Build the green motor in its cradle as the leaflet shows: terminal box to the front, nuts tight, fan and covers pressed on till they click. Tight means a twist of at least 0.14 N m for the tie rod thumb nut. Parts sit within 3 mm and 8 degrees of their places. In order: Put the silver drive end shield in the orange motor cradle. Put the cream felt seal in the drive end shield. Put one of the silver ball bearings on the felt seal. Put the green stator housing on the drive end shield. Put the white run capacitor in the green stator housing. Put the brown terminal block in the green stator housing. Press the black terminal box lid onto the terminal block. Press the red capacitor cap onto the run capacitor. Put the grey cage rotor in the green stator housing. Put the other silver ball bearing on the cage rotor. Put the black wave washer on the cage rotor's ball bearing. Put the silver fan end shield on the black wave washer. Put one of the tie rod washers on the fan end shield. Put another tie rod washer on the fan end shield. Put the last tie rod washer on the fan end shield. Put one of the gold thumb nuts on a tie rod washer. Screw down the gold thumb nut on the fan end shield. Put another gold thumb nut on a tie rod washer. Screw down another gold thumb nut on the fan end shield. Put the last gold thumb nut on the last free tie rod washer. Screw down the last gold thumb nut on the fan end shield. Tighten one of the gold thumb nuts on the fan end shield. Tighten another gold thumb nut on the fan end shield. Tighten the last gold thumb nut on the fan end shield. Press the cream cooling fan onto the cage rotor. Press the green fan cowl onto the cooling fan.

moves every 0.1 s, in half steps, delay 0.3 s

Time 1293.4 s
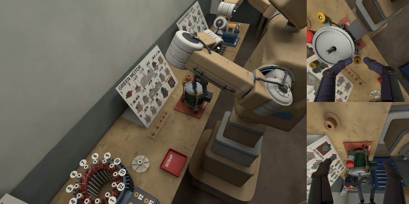C550 R563673461470584455583499444126t500425646i500574647e621595529 L544674407499600500543500410027t500522646i500479646e517580366

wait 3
L500498500t500496500i500504500
hold
Lt500496500
Lt500496500i500504500
Lt500496500
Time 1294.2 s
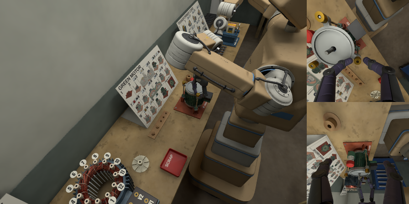C550 R563673461470584455583499444126t500425646i500574647e621595529 L544674407499600500543500410021t500519646i500481646e517580367

Lt500496500i500504500
Lt500499500i500502500
Lt500496498i500506497
L500498498500502500500t500493497i500511496
L500500498500514500500t500492496i500512495
L502498498500530500500t500491497i500512496
L502498498500552500500
L502498498500572500500t500492497
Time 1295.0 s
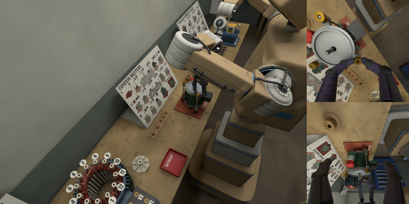C550 R563673461470584455583499444126t500425646i500574647e621595529 L543674407500600500542500409014t500515646i500485646e517580367

L500498498500584500500e504492500
L500498498500586500500e506490500
L502498498500586500500e504492502
L502498500500584500500e504494502
L502498500502584500500e504494502
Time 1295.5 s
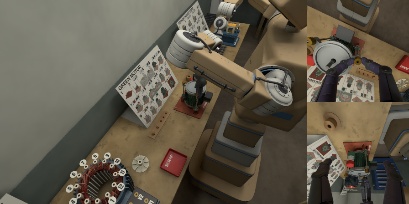C550 R563673461470584455583499444126t500425646i500574647e621595529 L543675407499600500486500401012t500515646i500486646e518579367

L502498498502586500500
L502498498500586500500
L500498498500584502500
L500496498500584502500
L502496498500586500500e506490500
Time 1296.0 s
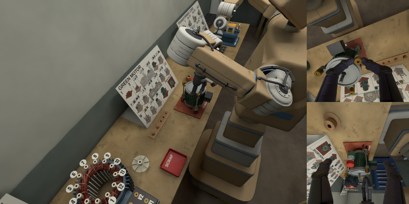C550 R563673461470584455583499444126t500425646i500574647e621595529 L543675407500600501417500445012t500515646i500486646e519577367

L502498498500586500500e508490500
L500498498500584500500e506492500
L500498496500584500500e504492502
L500498496500586500500
L500498496500586502500
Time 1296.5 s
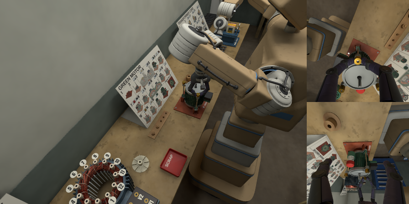C550 R563673461470584455583500444126t500425646i500574647e621595529 L543675407500600501400500510012t500515645i500486646e520575367

L500498498500586502500
L500496498500584500500
L500496498502586500500
L500498498502584500500e506492498
L500498498500584500500e508490502
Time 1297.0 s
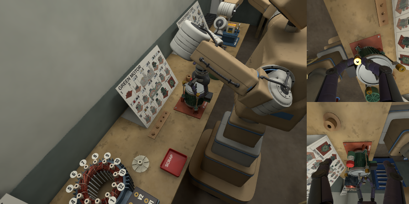C550 R563673461470584455583499444126t500425646i500574647e621595529 L543675408500600500435500576012t500514645i500486646e522573368

L500496498500586500500e506490502
L500496498500586500500e504492500
L500498496502586502500e504494500
L500498496502584502500e506494500
L500496498500586500500e506492502
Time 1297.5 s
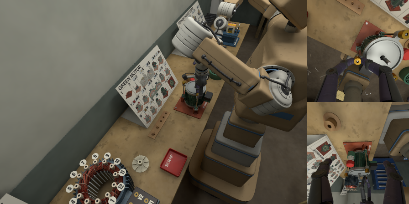C550 R563673461470584455583500444126t500425646i500574647e621595529 L543675408501600500514500599012t500514645i500485646e523571368

L502498498500586500500
L502498498500584500500
L500498498500586500500
L500498498500586500500
L500498498502586500500
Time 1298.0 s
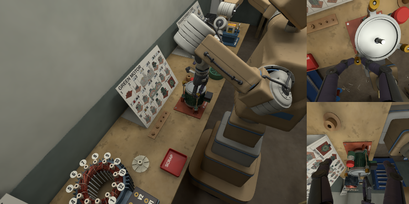C550 R563673461470584455583499444126t500425646i500574647e621595529 L544675408500600500579500562012t500514645i500486646e525569369

L500496498502584500500e508490502
L500496498500586500500e510488502
L502496498500584500500e510492504
L502498498500580500500
L502498498500564500500
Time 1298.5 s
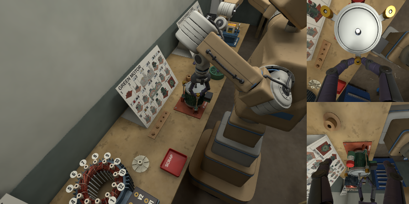C550 R563673461470584455583499444126t500425646i500574647e621595529 L544675407500600500599500489012t500515646i500486646e527567369

L502496498500544500500
L502496498500524500500
hold
hold
hold
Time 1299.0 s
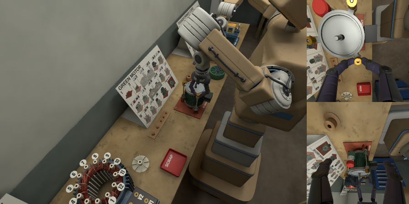C550 R563673461470584455583500444126t500425646i500574647e621595529 L544675407500600499583500445012t500515645i500486646e528566369

hold
hold
L502496500
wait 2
Lt500494498i500508497
Lt500498499i500503499
Lt500501500i500499500
Lt500503500i500497500
L502496498t500504500i500495500
hold
L502498496i500496500
Lt500502500
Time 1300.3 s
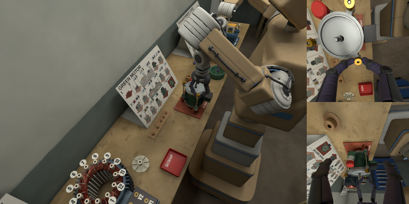C550 R563673461470584455583500444126t500425646i500574647e621595529 L544674408500600499582500443017t500518646i500484646e528566370

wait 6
L500498496
hold
hold
hold
L502498498502486500500
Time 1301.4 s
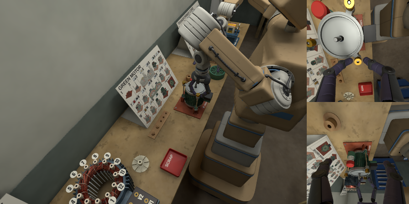C550 R563673461470584455583499444126t500425646i500574647e621595529 L544674407500600499582500443025t500521646i500480646e528566369

L502498498502468500500
L500498496500436500500
L500498496500408500500
L500498498500394500500e494508500
L502498498500390500500e496506500
L502498498500392500500e494508498
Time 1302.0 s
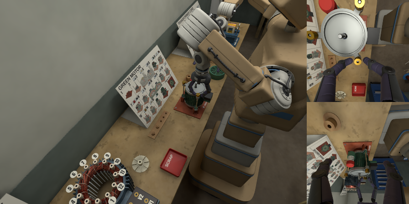C550 R563673461470584455583500444126t500425646i500574647e621595529 L544674407500600500593500464025t500521646i500480646e527567369

L502498496500390500500e490512498
L500498496500392500500e490512498
L500498498500392500500e490512498
L502498498500392500500e492512498
L502498498500390500500e492510500
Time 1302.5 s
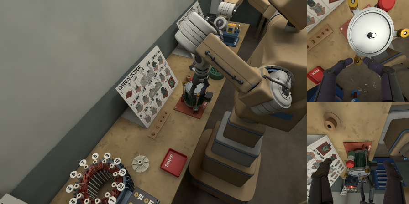C550 R563673461470584455583500444126t500425646i500574647e621595529 L544674408501600500576500565025t500521646i500480646e525569368

L502500498500388500500e492510500
L500498498500390500500
L500498498500390500500
L502498498500390500500
L500500496500390500500t500502501
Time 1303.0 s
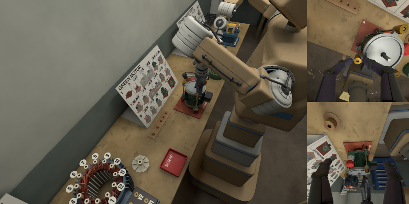C550 R563673461470584455583500444126t500425646i500574647e621595529 L543674408501600500489500599023t500519645i500480646e523572368

L500500496500392500500e496508502
L502500498500388500500e498506502
L502498498500392500500
L502498498500390500500
L502496496500392500500
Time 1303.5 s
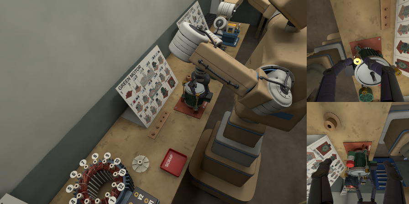C550 R563673461470584455583499444126t500425646i500574647e621595529 L543674408500600501415500553026t500522646i500480646e521574367

L502498496500392500500
L502498498500388498500e494508498
L500498498500388500500e496506500
L500498498500388500500e496508500
L502498498500388500500e494512498
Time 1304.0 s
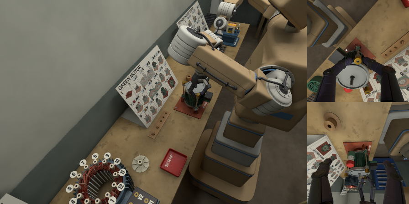C550 R563673461470584455583500444126t500425646i500574647e621595529 L543674407499600501413500452026t500522646i500480646e519577367

L502498498502390500500e494512498
L502498498502390500500e494512498
L502498498500394500500i500499501e494510500
L502498498500420500500e496508500
L502498498500450500500
